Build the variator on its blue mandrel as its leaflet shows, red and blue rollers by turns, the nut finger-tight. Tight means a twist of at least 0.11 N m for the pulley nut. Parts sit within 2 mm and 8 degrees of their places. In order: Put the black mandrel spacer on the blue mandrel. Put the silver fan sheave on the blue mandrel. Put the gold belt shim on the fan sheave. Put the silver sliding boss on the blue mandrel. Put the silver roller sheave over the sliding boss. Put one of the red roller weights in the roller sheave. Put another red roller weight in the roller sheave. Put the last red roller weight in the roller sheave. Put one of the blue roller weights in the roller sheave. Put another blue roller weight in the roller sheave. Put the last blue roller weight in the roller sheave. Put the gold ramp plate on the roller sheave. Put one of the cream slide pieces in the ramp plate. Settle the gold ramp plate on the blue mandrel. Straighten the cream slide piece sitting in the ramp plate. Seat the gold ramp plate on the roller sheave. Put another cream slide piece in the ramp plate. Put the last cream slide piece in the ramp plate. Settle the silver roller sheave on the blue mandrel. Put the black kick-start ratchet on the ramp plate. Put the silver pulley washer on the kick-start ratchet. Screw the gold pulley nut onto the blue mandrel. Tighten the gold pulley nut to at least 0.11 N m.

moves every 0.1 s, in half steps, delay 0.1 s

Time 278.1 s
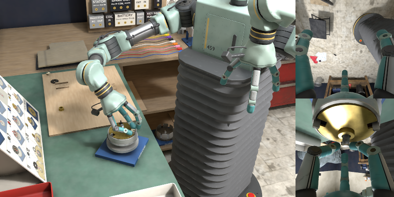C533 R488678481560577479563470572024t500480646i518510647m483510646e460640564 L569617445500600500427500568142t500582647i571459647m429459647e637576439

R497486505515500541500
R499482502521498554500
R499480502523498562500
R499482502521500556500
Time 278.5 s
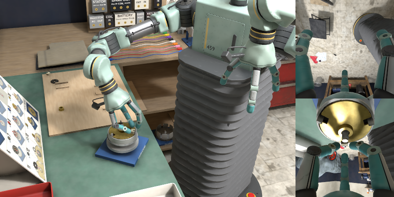C533 R488676482541590486569479570025t500480646i518510647m483510646e459630559 L569617445500600500427500568142t500582647i571459647m429459647e637575439

R497486503516500543500
R497490503509500527500
R497494505504500514500
R499496504
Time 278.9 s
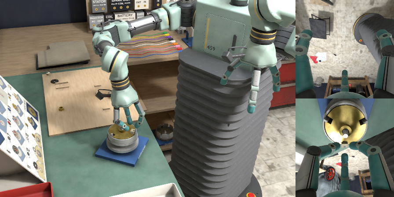C533 R486674482518598495572491568025t500480646i518510647m483510646e460622554 L569617445500600500427500568142t500582647i571459647m429459647e637575439

hold
hold
hold
R501484502500498500500
R501474502500494500500
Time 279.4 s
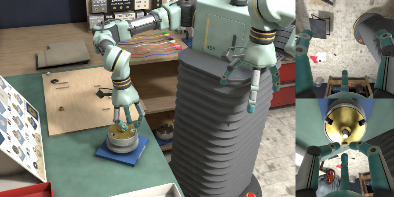C533 R486674482517598495573491568025t500480646i518510647m483510646e460622554 L569617445500600500427500568142t500582647i571459647m429459647e637576439

R499472504497474503500
R497482505493450504500e501486496
R495490505488418507500
R491496506486394510500t500495500i503502500m496503500
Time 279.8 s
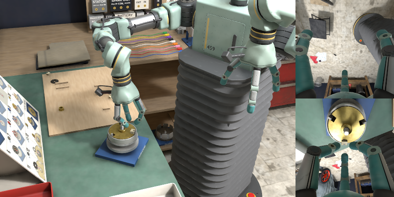C533 R486671482516599495559494580025t500480646i518510647m483510646e460619553 L569617445500600500427500568142t500582647i571459647m429459647e637575439

R491498506485380512500t500493500i506504500m493504500
R489496507485374512500
R491496506487372512500
R489496507487370512500
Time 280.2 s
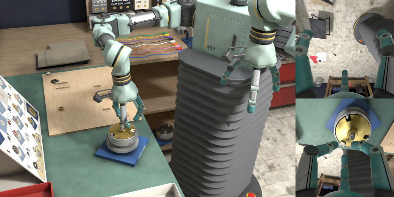C533 R484671483512599497495504600037t500473646i523513647m477513646e460613553 L569617445500600500427500568142t500582647i571459647m429459647e637575439

R491498506489370511500
R489498507490370509500
R491496506492370508500
R489498507492370510500e504480493
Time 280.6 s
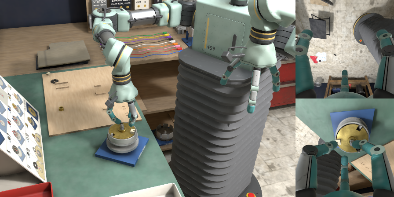C533 R482671484508600498427507568039t500473646i524514647m476514646e460607553 L569617445500600500427500568142t500582647i571459647m429459647e637575439

R491496506494370510500
R489498507496370509500
R491496505496370507500
R489498507498374507500
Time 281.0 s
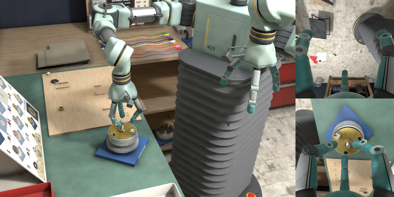C533 R481671484504600499400504499039t500473646i524514647m476514646e461603553 L569617445500600500427500568142t500582647i571459647m429459647e637575439

R491500506500390506500
R493506506502410506500
R497514503501442504500
R499520502501468502500
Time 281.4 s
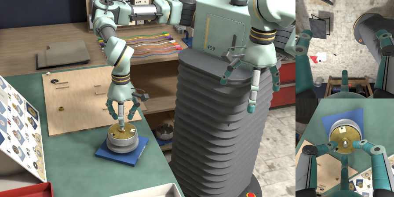C533 R479671485501600500419501441039t500473646i524514647m476514646e461600552 L569617445500600500427500568142t500582647i571459647m429459647e637575439

R501516504
hold
hold
hold
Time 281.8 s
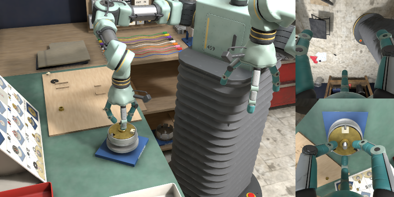C533 R479674485500600500425500434039t500473646i524514647m476514646e461602552 L569617445500600500427500568142t500582647i571459647m429459647e637575439

R499504502498502501500
R499512502
R501522504
R501530504
R501530504
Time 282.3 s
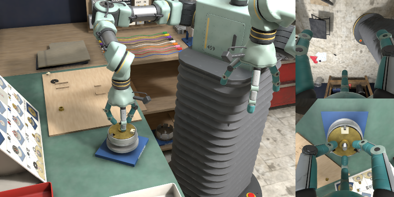C533 R479677485500600500424500435039t500473646i524514647m476514646e461604552 L569617445500600500427500568142t500582647i571459647m429459647e637575439

R501524502
R501512502
hold
hold
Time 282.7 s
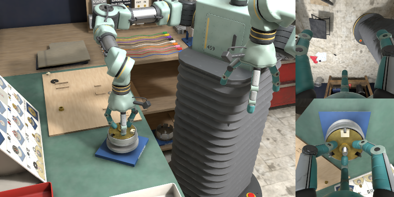C533 R479680485500600500424500435039t500473646i524514646m476514646e461605552 L569617445500600500427500568142t500582647i571459647m429459647e637575439

R501502502
R502502499500502500500
Rm501500501
R502502501500504500500t500500501
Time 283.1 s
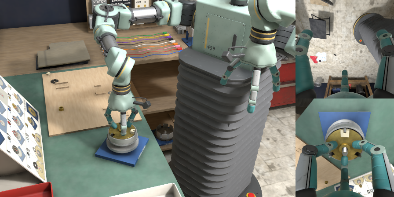C533 R479680485500600500424500435039t500473646i524514646m476513646e461606551 L569617445500600500427500568142t500582647i571459647m429459647e637575439

R501502502500506500500
Rt500499501
Rm501501500
R501504502499498498500t500499500
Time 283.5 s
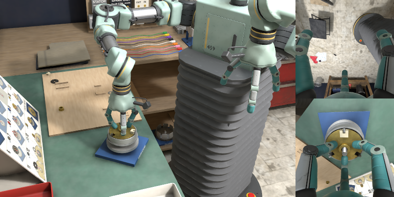C533 R479680484500600500422500437039t500473647i524514646m476513647e461605551 L569617445500600500427500568142t500582647i571459647m429459647e637575439

R501504504499494498500
hold
R501502504500496500500
hold
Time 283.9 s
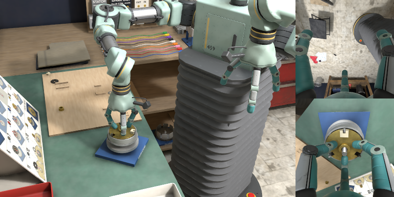C533 R479680484500600500424500435039t500473647i524514646m477513647e461606551 L569617445500600500427500568142t500582647i571459647m429459647e637575439

hold
R501502502500502500500m500501500
R501502502500504500500
R501502504500506500500
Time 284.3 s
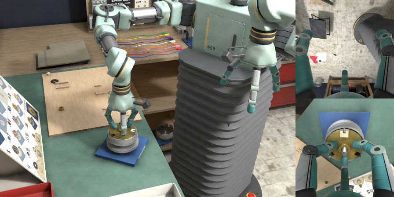C533 R479680484500600500423500436039t500473647i524514646m477514646e461605551 L569617445500600500427500568142t500582647i571459647m429459647e637575439

R501502504500506500500
hold
hold
Rm499501500
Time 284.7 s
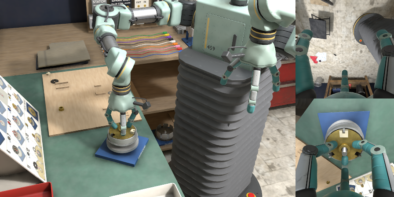C533 R479680484500600500422500438039t500473647i524514646m477514646e461606551 L569617445500600500427500568142t500582647i571459647m429459647e637575439

Rm499501501
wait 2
R501502504500502500500i500500501
R501502504500504500500
R501502504499506498500m498500501
R501502504499506498500t500499500
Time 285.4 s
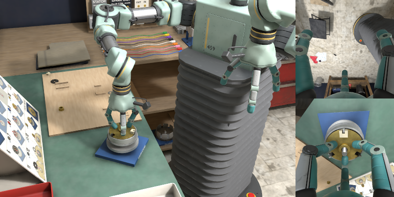C533 R479680484500600500421500439039t500472647i523514647m476514647e461606551 L569617445500600500427500568142t500582647i571459647m429459647e637575439

hold
R501504504500502500500
Rt500501500i501500500
hold
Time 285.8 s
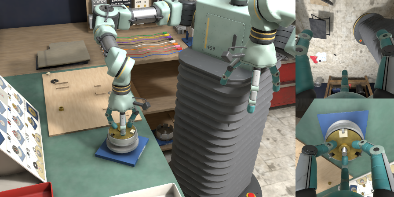C533 R479680484500600499420500440039t500472647i523513647m476514647e461606551 L569617445500600500427500568142t500582647i571459647m429459647e637575439

Rm499499500
Ri501501500
R499502504500498500500
R499502504500496500500
R499502504500494500500m499499500
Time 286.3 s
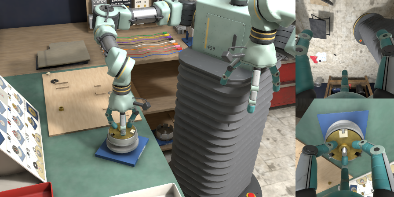C533 R479680484500600500420500440039t500473647i523514647m476514647e461606551 L569617445500600500427500568142t500582647i571459647m429459647e637575439

R499502504500492500500i501501500
hold
hold
R501502504500498500500
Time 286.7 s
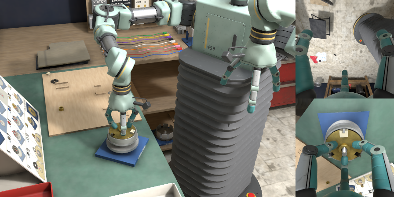C533 R479680484500600499422500437039t500473647i524514646m476513646e461606551 L569617445500600500427500568142t500582647i571459647m429459647e637575439

Ri501500500
Rt500499500
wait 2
Ri501499501
R501502502
R500502500m500500501
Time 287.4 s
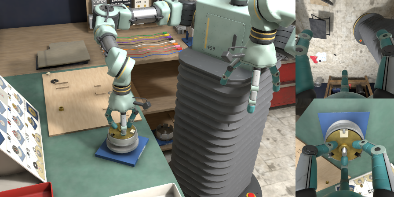C533 R479680484500600499423499436039t500473646i524514646m476513646e461605551 L569617445500600500427500568142t500582647i571459647m429459647e637575439

hold
R500502500t500499501
R502502499
Ri501501500m501502500
